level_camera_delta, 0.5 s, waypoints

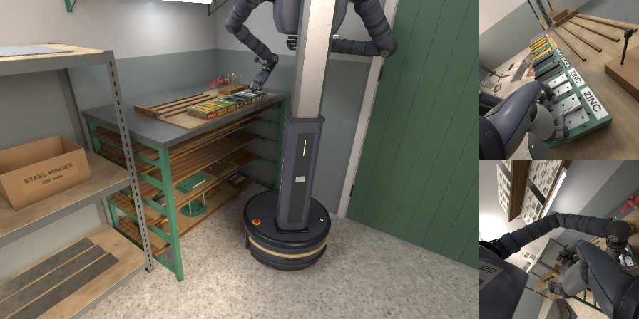R 292 93 1555, -61 -9 -79, -79 1 61, 45, tips 15 17 124, 21 77 125, 4 77 125, -12 78 122, -27 80 109. L 102 406 1676, -14 98 11, 59 0 80, 17, tips 17 -25 106, 17 -68 108, 6 -44 67, -10 -41 60, -21 -41 54. Base. Camera 1314, 1 46 89, 100 -1 0

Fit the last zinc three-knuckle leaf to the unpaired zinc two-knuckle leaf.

R500500500500500500501t500499500i500501500m500500500r500500500l500500500 L500503500498500499485t500498499i501505498m500500500r500500500l499500499 B500500500
